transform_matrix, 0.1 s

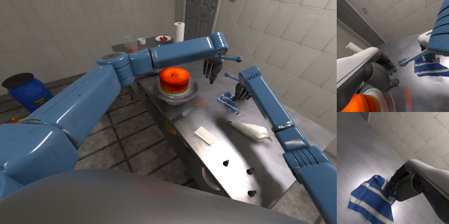R 925 -286 22, 0 0 -100, 88 -47 0, 10, tips 21 51 177, 30 82 178, 6 82 178, -17 83 173, -40 85 155. L 890 -86 164, 0 0 -100, -99 17 0, 24, tips 21 -44 177, 30 -89 178, 6 -89 178, -18 -90 173, -39 -93 155. Camera 136 17 652, 65 16 -75, 23 -97 0
right matrix: 0.472 0.882 0.004 0.925 0.882 -0.472 0.003 -0.286 0.004 0.002 -1.000 0.022; gripper: 0.010; thumb: 0.021 0.051 0.177; index: 0.030 0.082 0.178; middle: 0.006 0.082 0.178; ring: -0.017 0.083 0.173; little: -0.040 0.085 0.155
left matrix: -0.166 -0.986 -0.004 0.890 -0.986 0.166 0.004 -0.086 -0.003 0.004 -1.000 0.164; gripper: 0.024; thumb: 0.021 -0.044 0.177; index: 0.030 -0.089 0.178; middle: 0.006 -0.089 0.178; ring: -0.018 -0.090 0.173; little: -0.039 -0.093 0.155

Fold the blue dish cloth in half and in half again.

right matrix: 0.472 0.882 0.006 0.924 0.882 -0.472 -0.001 -0.286 0.002 0.005 -1.000 0.017; gripper: 0.002; thumb: 0.022 0.055 0.177; index: 0.030 0.077 0.178; middle: 0.006 0.077 0.178; ring: -0.017 0.078 0.173; little: -0.039 0.079 0.155
left matrix: -0.166 -0.986 -0.004 0.891 -0.986 0.166 0.004 -0.086 -0.003 0.005 -1.000 0.164; thumb: 0.021 -0.044 0.176; middle: 0.006 -0.090 0.178
